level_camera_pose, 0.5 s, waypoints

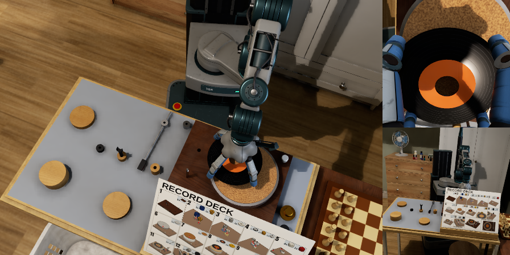R 152 1149 471, 0 100 0, -82 0 -57, 160, tips 0 -95 157, 96 0 156, 0 95 157, -93 0 157. Base. Camera 2053, 1 89 45, 100 -1 0
R538787368500600500418500443160t500500500i500500500m500500500r500500500 B500500500

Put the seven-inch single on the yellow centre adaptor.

R547793361500600500418500443156t500505502i495500502m500491503r505500502
